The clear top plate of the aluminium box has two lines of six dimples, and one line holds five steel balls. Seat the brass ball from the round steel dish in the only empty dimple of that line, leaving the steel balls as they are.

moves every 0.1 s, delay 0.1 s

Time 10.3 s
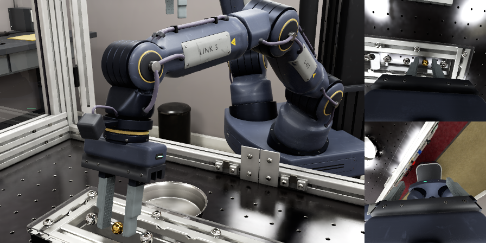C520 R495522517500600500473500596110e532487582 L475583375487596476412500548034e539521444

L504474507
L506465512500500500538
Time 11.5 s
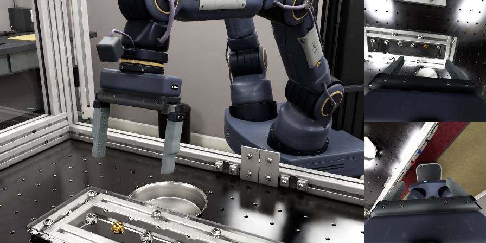C520 R495522517500600500473500596110e532487582 L480562384487596476412500548110e546508451

hold
hold
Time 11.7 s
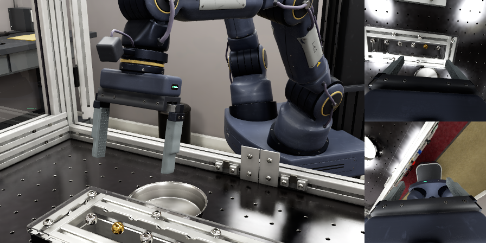C520 R495522517500600500473500596110e532487582 L480562384487596476412500548110e546508451

hold
hold
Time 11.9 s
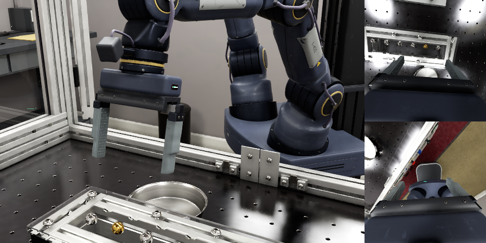C520 R495522517500600500473500596110e532487582 L480562384487596476412500548110e546508451

hold
hold
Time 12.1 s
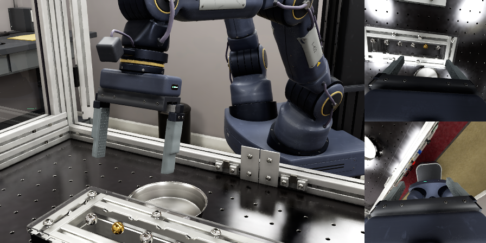C520 R495522517500600500473500596110e532487582 L480562384487596476412500548110e546508451

done
